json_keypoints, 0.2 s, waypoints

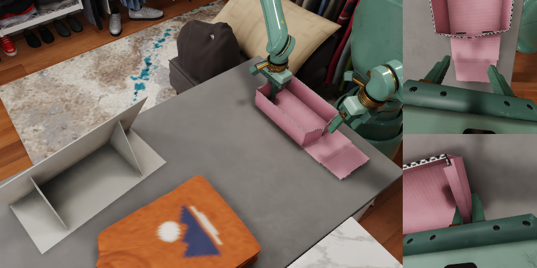R 491 -160 17, 0 1 -100, -1 -100 -1, 9. L 490 132 115, 15 -19 -97, -95 26 -19, 75. Base. Camera 1216 448 925, -36 -51 -78, -82 57 0
{"right": {"points": [491.4, -161.1, 137.2, 491.2, -145.6, 17.4, 491.0, -174.4, 17.1]}, "left": {"points": [472.2, 155.0, 231.6, 444.9, 144.9, 105.8, 534.8, 119.9, 124.3]}, "base": [0.0, 0.0, 0.000]}

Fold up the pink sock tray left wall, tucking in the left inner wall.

{"right": {"points": [492.9, -137.0, 137.0, 492.5, -123.3, 17.2, 492.4, -147.5, 16.9]}, "left": {"points": [466.8, 214.9, 230.0, 460.5, 193.3, 107.9, 517.6, 170.4, 125.8]}, "base": [0.0, -0.1, 0.000]}
